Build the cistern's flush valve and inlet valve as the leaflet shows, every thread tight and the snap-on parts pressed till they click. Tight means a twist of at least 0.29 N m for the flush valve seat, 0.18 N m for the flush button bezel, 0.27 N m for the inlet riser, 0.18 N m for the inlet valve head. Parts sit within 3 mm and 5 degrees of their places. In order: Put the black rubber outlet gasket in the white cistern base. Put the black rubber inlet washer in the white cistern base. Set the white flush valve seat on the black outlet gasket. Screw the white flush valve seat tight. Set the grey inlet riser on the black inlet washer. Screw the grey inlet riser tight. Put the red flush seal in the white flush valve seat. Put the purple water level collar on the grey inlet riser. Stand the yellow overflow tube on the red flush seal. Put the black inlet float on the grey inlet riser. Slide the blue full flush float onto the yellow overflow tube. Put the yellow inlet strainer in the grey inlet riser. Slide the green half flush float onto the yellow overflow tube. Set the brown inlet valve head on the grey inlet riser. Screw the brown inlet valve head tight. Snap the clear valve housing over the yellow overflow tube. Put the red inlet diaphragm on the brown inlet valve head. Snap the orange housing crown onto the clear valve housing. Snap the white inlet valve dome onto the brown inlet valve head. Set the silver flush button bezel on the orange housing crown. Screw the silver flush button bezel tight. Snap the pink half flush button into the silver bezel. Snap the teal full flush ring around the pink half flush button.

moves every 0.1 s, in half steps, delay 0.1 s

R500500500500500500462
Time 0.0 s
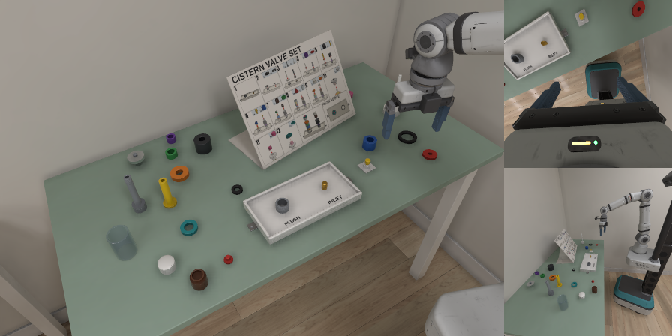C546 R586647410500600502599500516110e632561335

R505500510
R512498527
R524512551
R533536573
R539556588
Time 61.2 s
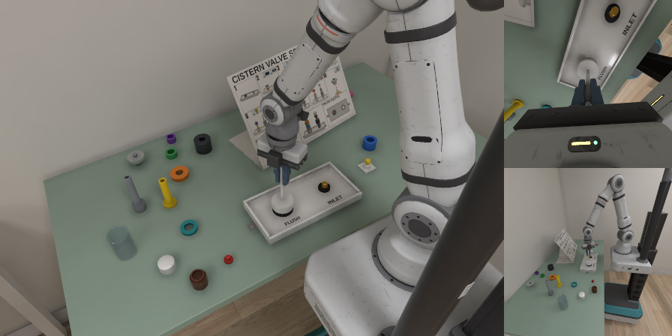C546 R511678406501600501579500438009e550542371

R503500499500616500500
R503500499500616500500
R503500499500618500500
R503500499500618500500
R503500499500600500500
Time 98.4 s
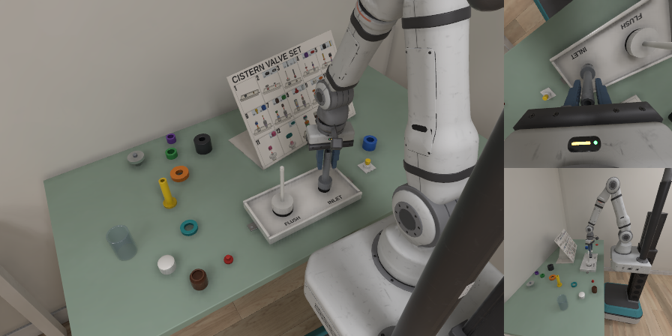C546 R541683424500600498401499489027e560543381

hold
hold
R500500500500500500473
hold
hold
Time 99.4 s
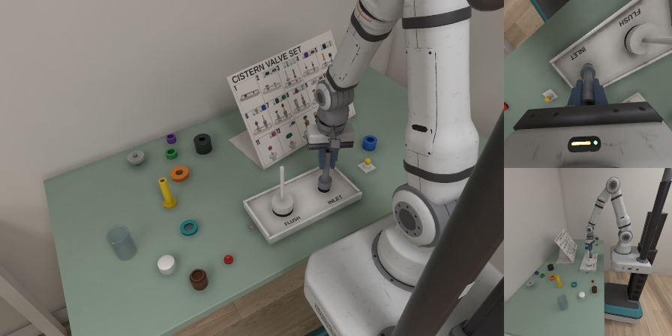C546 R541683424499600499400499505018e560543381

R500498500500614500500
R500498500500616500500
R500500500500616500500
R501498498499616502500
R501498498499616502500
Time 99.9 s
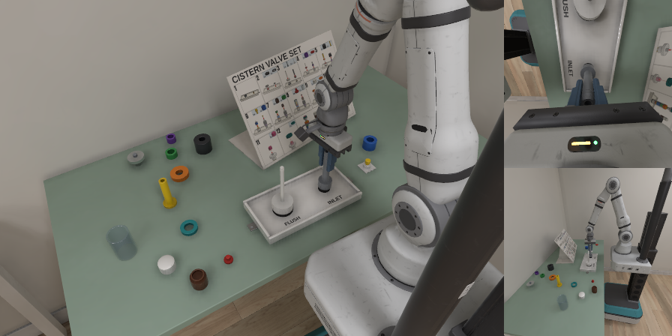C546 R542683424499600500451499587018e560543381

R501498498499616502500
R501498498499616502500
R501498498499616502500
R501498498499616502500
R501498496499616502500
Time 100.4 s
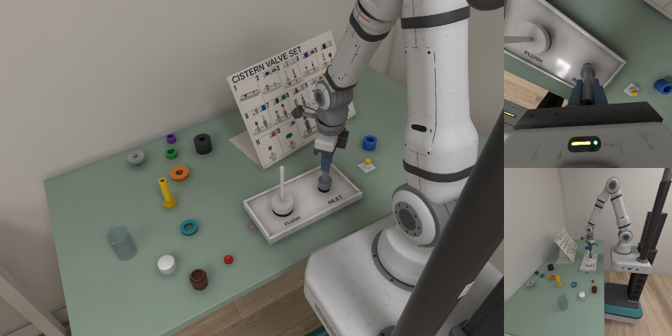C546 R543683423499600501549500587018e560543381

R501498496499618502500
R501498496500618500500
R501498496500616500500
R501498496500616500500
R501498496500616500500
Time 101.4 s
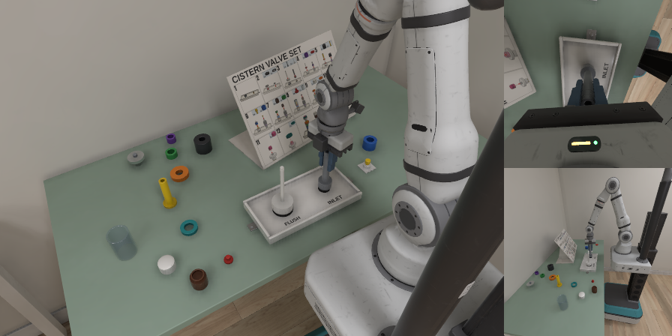C546 R541683422501600500555500417018e560543382

R499498497500616500500
R499498497500616500500
R499498497500616500500
R499498497500616500500
R498498499500614500500
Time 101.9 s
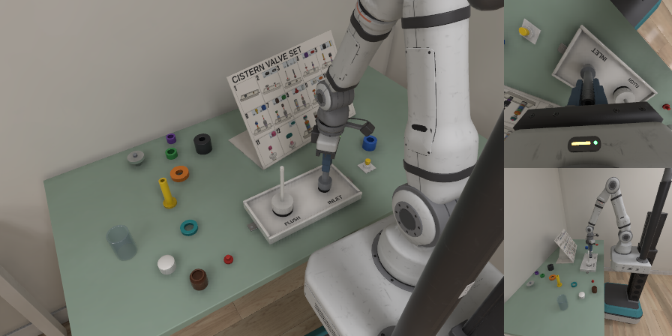C546 R541683423501600499458500409018e560543382

R498498499500580500500
R500498500500536500500
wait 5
R500496500
hold
hold
R500496500500500500514
R500496500500500500509
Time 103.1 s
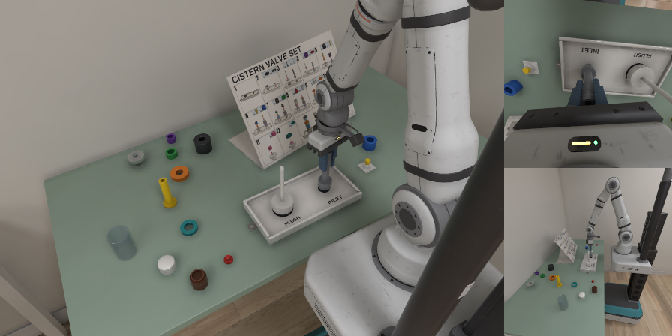C546 R541683423501600499422500437018e560543382

hold
hold
hold
hold
R500500500500484500500
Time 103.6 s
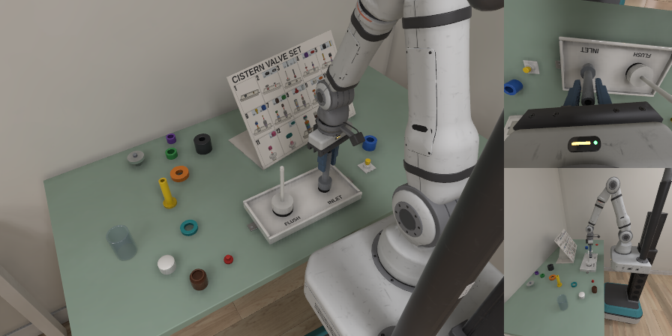C546 R541683423500600499422500437027e560543381

R500500500500442500500
R500500500500404500500
R500500500500386500500
R501500498500384500500
R501500498500384500500
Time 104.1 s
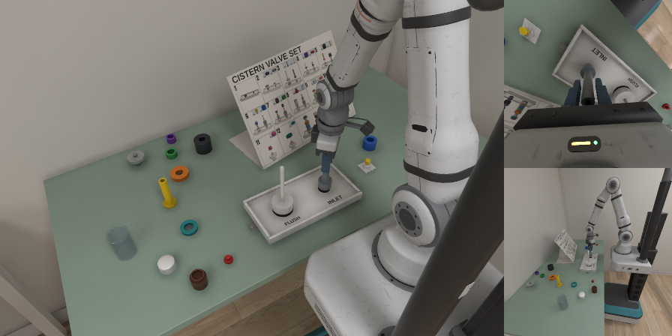C546 R541683423501600500478500403027e560543381

R500500500500384500500
R500500500500384500500
R500500500500384500500
R500500500500384500500
R500498500500384500500
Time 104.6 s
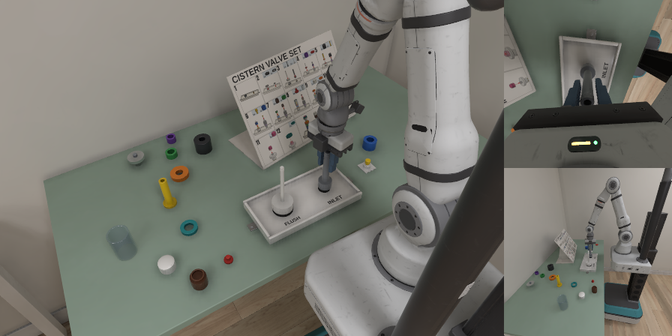C546 R542683422501600501572500430027e560543381

R500498500500384500500
R500498500500386500500
R500500500500386500500
R500500500500384500500
R500500500500384500500
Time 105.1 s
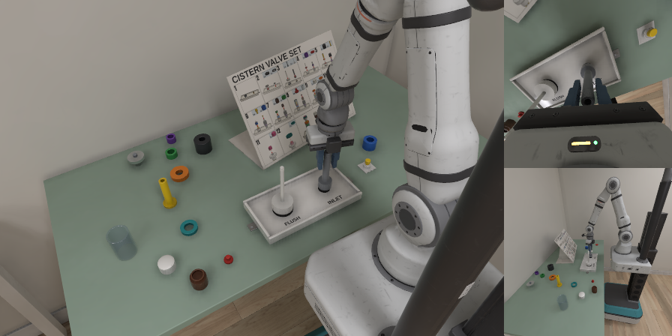C546 R543683422500600501597500524027e560543381

R500500500500384500500
R500500500500384500500
R500500500500384500500
R500500500500384500500
R500500500502384501500
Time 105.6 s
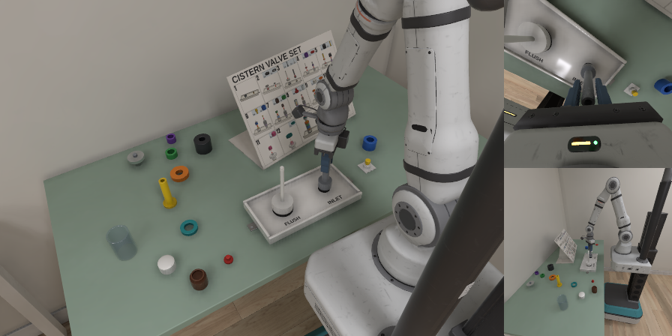C546 R543683423499600500530500595027e560543381

R500498500502384501500
R501498498500384500500
R501500498500384500500
R500500500500384500500
R500500500500384500500
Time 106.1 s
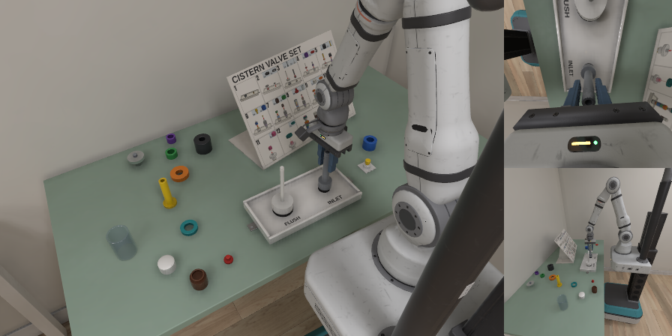C546 R542683424498600499434500575027e560543381

R500500500500384500500
R500500500500386500500
R500500500500402500500
R500500500500442500500
hold
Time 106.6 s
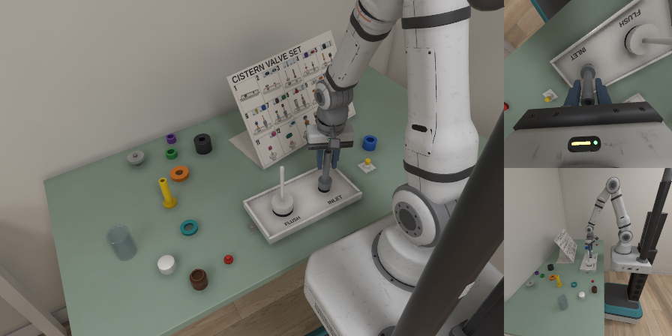C546 R541683424500600498400500491027e560543381

hold
hold
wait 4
R500500500500500500473
hold
hold
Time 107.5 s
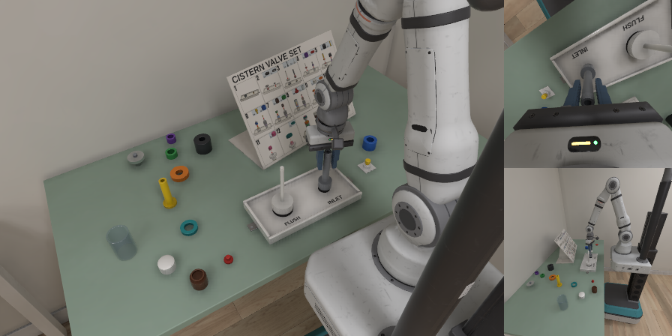C546 R541683424500600498401500488025e560543381

hold
R500500500
hold
R500500500500518500500
R500500500500558500500
R500500500500596500500
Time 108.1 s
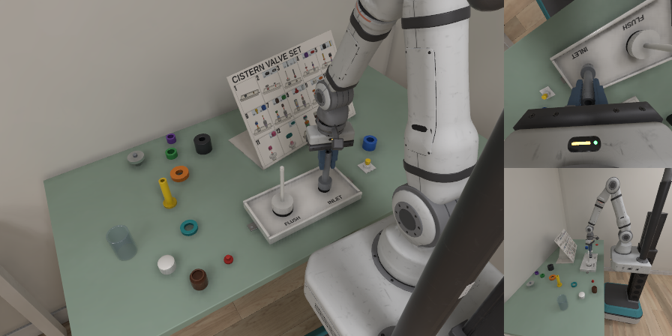C546 R541683424500600498400500492018e560543382

R500500500500614500500
R500500500500616500500
R501500498500616500500
R503500499500616500500
R503500499500616500500
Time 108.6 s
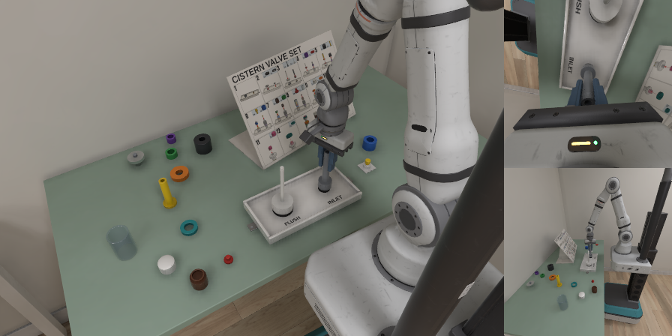C546 R542683424498600499435500576018e560543381

R503500499500616500500
R503500499500616500500
R503500499500616500500
R503500499500616500500
R503500497498616499500
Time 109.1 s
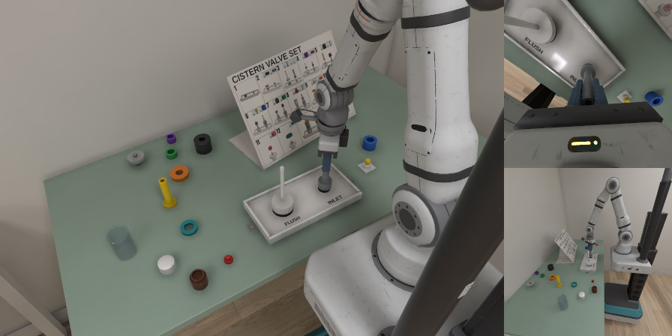C546 R543683424498600501530500595018e560543382

R503500497498616499500
R501500496498616499500
R501500496498616499500
R501500496498616499500
R501500496498616499500
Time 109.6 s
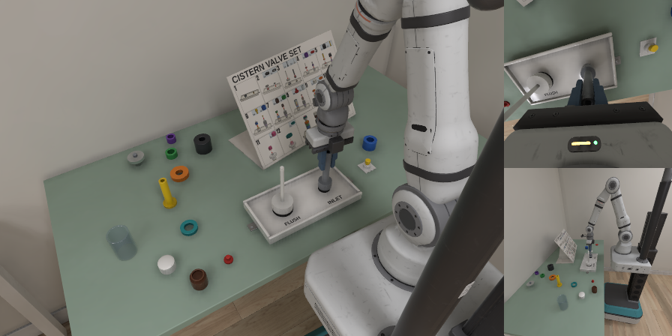C546 R543683423500600502597500524018e560543382

R501500496498616499500
R501500496500616500500
R499500496500616500500
R499500496499616502500
R499500496499616502500
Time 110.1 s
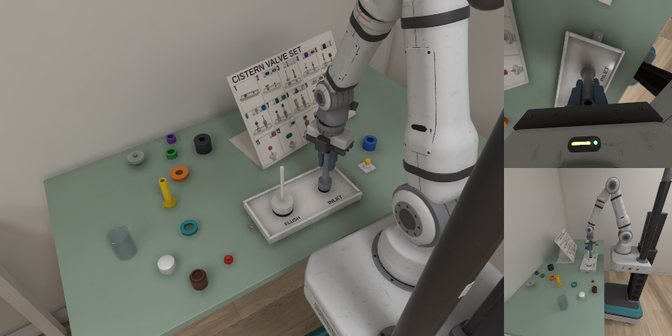C546 R542683422501600501571500429018e560543382

R499500496499616502500
R499500497499616502500
R499500497499614502500
R499500497499616502500
R499500497500616500500
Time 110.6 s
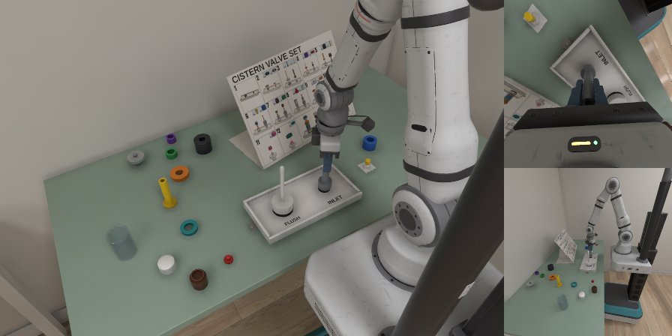C546 R541683423502600499477500403018e560543382

R499500497500600500500
R499500497500556500500
R499498497500520500500
hold
hold
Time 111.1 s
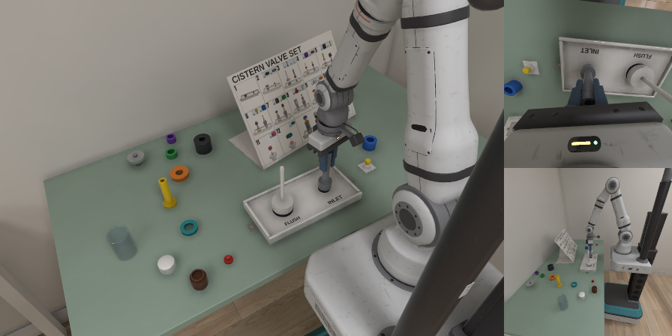C546 R541683423501600498422500438018e560543382

R500500500
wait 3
R500500500500500500515
R500500500500500500508
hold
hold
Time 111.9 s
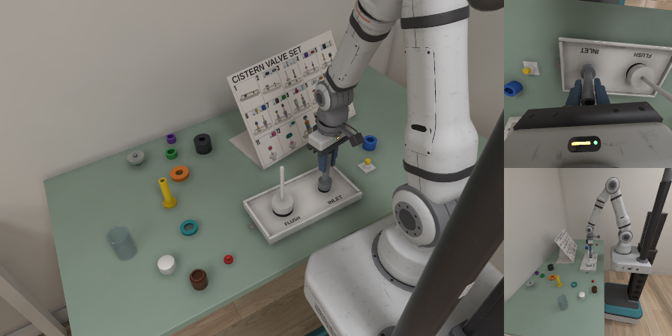C546 R541683423501600498422500438028e560543382

R500498500500488500500
R501498498500450500500
R501500498499410502500
R500500500499388502500
R500500500500384500500
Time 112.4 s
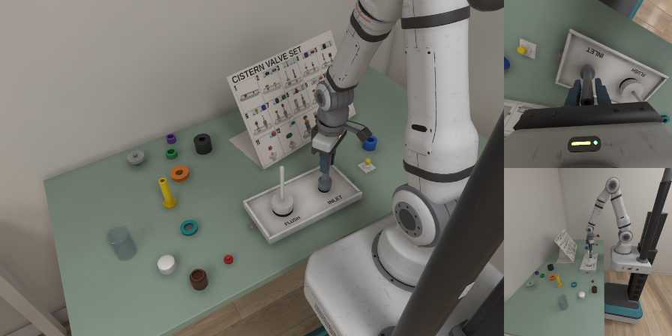C546 R541683422501600499454499411026e560543382

R498500499502384501500
R498500499500384500500
R500500500500384500500
R502500501500384500500
R500500500500384500500
